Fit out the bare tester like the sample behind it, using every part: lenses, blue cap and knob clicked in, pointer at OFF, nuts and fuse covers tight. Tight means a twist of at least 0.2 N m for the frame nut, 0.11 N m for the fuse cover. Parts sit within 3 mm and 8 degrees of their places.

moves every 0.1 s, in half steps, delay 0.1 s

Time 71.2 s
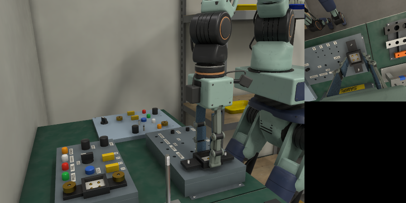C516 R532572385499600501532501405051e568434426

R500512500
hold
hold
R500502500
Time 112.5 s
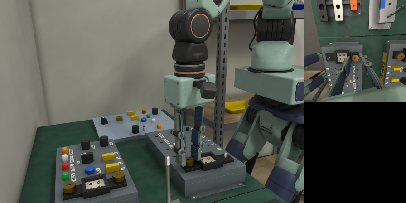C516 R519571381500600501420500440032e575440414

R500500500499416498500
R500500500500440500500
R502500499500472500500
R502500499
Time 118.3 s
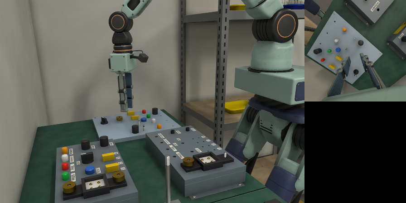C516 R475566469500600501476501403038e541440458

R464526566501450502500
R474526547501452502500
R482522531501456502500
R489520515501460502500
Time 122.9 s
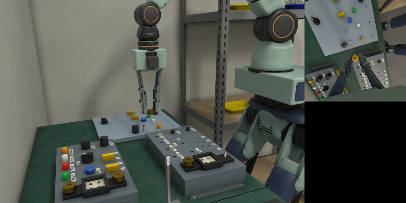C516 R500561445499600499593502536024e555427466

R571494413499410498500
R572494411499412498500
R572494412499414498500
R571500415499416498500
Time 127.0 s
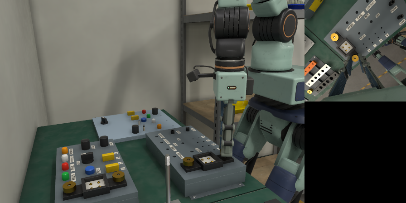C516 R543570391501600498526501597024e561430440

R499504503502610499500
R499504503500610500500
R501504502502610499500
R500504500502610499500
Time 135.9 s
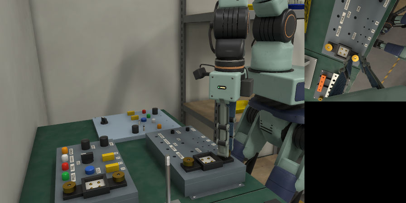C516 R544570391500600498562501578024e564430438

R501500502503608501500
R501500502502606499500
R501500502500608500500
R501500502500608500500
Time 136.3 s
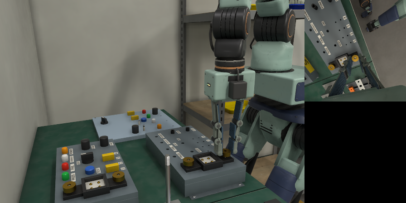C516 R544570390499600499600501507024e570429434

R503500501502606499500
R503500501502606499500
R503500501500608500500
R503500501500608500500
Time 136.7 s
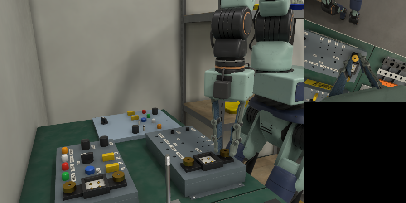C516 R544570390499600500574501432024e576429430

R501500502499606498500e531504475
R501500502499608498500
R503500501502606499500
R503500501502608499500
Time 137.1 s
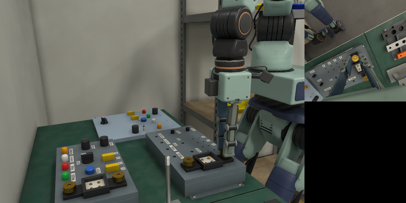C516 R544570389500600500502500400024e582429425

R501500502500608500500
R501500502500608500500
R500500500502606499500
R500500500502608499500
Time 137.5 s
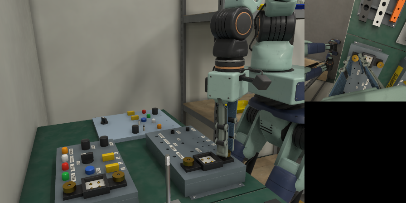C516 R543570389501600500428501430024e588431420

R500502500500608500500
R500500500500608500500
R500500500502606499500
R500500500502604499500
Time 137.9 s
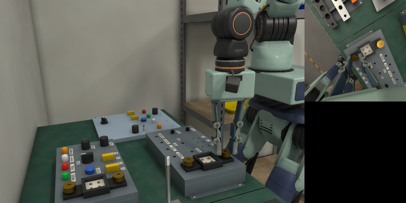C516 R543571390501600500400501505024e595434415

R500500500500594500500
R500500500500576500500
R500500500500546500500
hold
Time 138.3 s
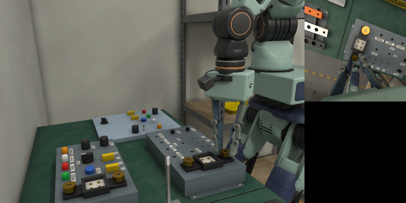C516 R543571390501600499423501563024e601437411

hold
hold
R500500500500500500514
R500500500500500500508
hold
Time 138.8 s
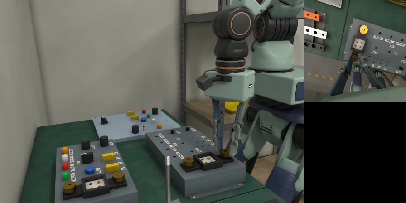C516 R543571390501600499424501565024e602438410

hold
R500500500500482500500
R500500500500452500500
R501500502500424500500
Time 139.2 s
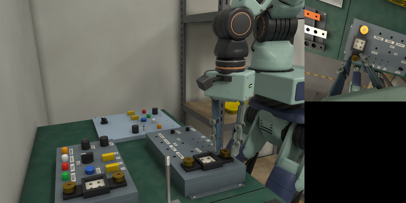C516 R543571390501600500421501561033e601437410

R503498501500406500500
R500498500500396500500e474486521
R500500500500390500500
R500500500500394500500
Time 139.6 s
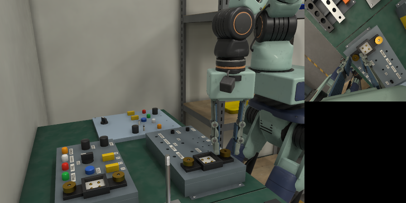C516 R543570390501600500400501499033e596434415

R500500500500394500500
R499500498500390500500
R500500500500390500500
R498500501500394500500
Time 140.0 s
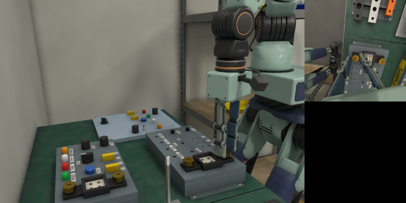C516 R543571389500600501433501426033e589431420

R501498502500392500500
R500498500500392500500
R500500500500392500500
R500500500502392499500
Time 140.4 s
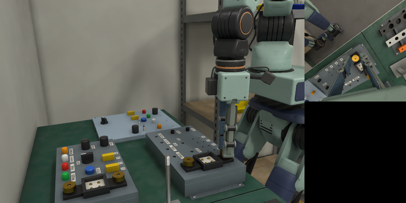C516 R544570389499600501507501400033e582429425

R500500500502394499500
R500500500499390498500
R500500500499392498500
R500500500500394500500
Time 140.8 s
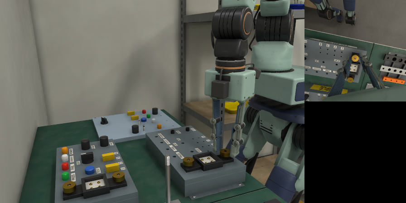C516 R544570390499600500578501437033e576429429

R500500500500392500500e480500515
R501500502500394500500
R502502499500392500500
R500502500500390500500
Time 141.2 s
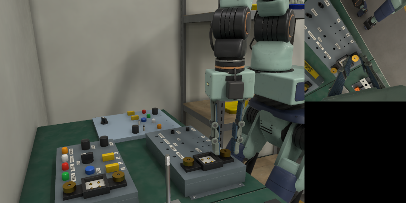C516 R544570390499600499599501512033e571429433

R500500500500392500500
R500500500500392500500
R500500500500394500500
R500500500500392500500
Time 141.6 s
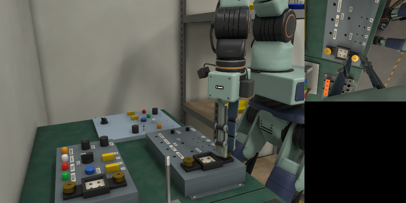C516 R544570391500600499559501581033e565430437

R500500500500392500500
R500500500500392500500
R500498500500394500500
R500498500500398500500
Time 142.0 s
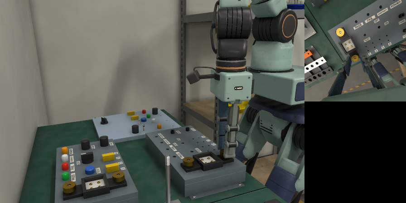C516 R543570391500600499482501598033e558431442

R501500502500414500500e476508516
R500502500499438498500
hold
R498500501500494500500
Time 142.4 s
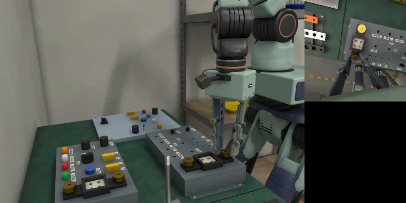C516 R543570390501600500426501567033e553433446

hold
hold
hold
R500500500500500500467
hold
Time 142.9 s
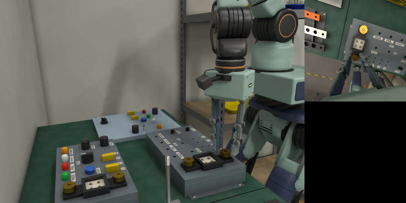C516 R543570390501600500424501565033e553433446

hold
R500500500
hold
hold
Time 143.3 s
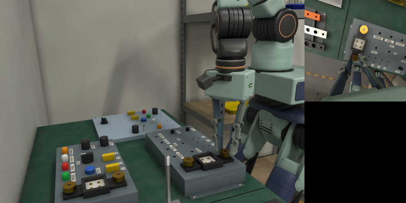C516 R543570390501600499424501565025e553433446

R500500500500518500500
R500500500500548500500
R500500500500576500500
R500500500500596500500
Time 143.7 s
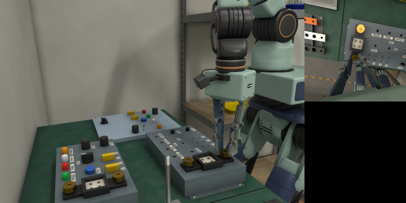C516 R543570390501600499436501577024e554432445

R500500500500606500500
R500500500500608500500
R500500500500608500500
R500500500500606500500
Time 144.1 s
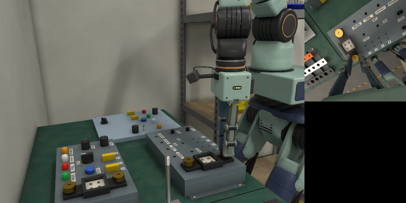C516 R543570391500600499507501600024e560430441

R501500502500608500500e535494475
R501500502500608500500
R501500502502610499500
R501500502502608499500
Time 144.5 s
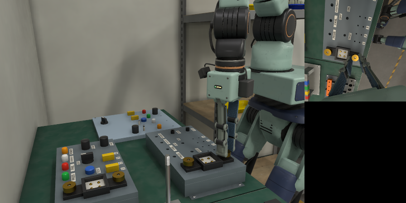C516 R544570390500600498577501564024e567429436

R501500502502606499500
R501500502502606499500
R501500504502608499500
R501500504502608499500
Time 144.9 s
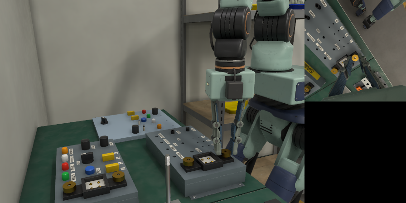C516 R544570390499600499599501487024e572429432

R501500504502608499500
R503500503500608500500
R503500503500608500500
R503500503499606498500
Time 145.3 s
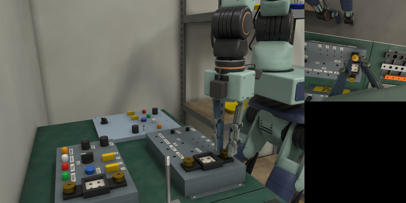C516 R544570389499600500558501419024e578429428

R503500503499606498500
R503500503499608498500
R503500501500606500500e533508476
R503500501500608500500
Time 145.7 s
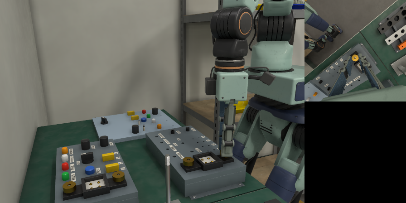C516 R543570389500600501481501402024e584430424

R503500501500608500500
R503500501500606500500
R502500499500606500500
R502500499500610500500
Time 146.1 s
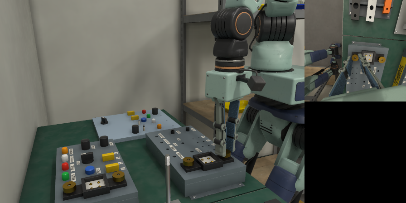C516 R543570389500600500416500446024e591432419

R502500499500606500500
R500500500500606500500
R499500498500600500500e536524471
R499500498500588500500
